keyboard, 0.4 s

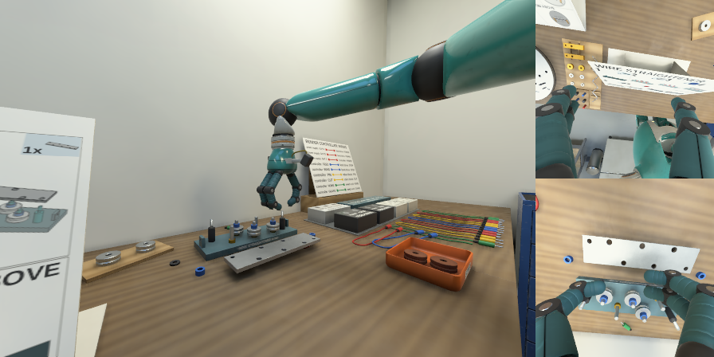R 38 91 446, 0 100 -1, -68 0 -73, 47, tips 0 -32 130, 12 31 130, -12 31 131. L -464 -177 8, 0 100 0, 75 0 66, 126, tips 0 75 145, 12 -74 147, -12 -74 147. Base. Head -41 2. Camera 199, 0 4 100, 100 0 0

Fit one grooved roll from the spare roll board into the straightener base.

R> a88 w17
